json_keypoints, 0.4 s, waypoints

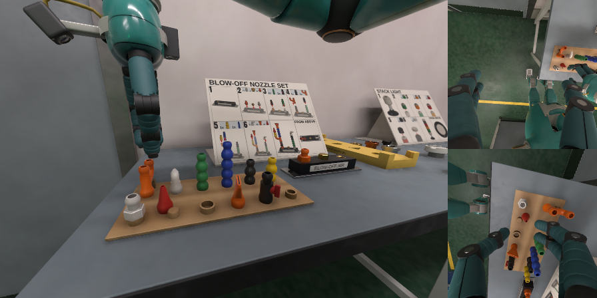R 404 17 124, 0 0 -100, 98 22 0, 40, tips 0 -30 146, 12 28 147, -12 28 147. L 464 246 338, 0 0 -100, 0 -100 0, 126, tips 0 75 145, 12 -74 147, -12 -74 147. Base. Head -16 15. Camera 189 -25 163, 93 -26 -26, -27 -96 0
{"right": {"points": [403.7, 17.4, 244.0, 374.3, 10.2, 124.0, 433.1, 23.5, 124.0], "thumb": [0.0, -29.6, 145.7], "index": [11.5, 27.8, 146.7], "middle": [-11.5, 27.7, 146.6]}, "left": {"points": [464.4, 245.5, 457.6, 464.2, 172.6, 337.5, 464.1, 318.7, 337.7], "thumb": [0.0, 75.2, 145.4], "index": [11.5, -74.1, 146.5], "middle": [-11.5, -74.1, 146.5]}, "base": [0.0, 0.0, 0.000], "head": [-0.273, 0.261]}

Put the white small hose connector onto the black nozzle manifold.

{"right": {"points": [396.6, 48.8, 195.8, 370.3, 34.3, 75.8, 423.6, 62.7, 75.9], "thumb": [0.0, -30.2, 145.7], "index": [11.5, 27.9, 146.6], "middle": [-11.5, 27.5, 146.8]}, "left": {"points": [464.2, 245.2, 458.1, 464.2, 172.2, 338.1, 464.1, 318.3, 338.2]}, "base": [0.0, 0.1, 0.000]}
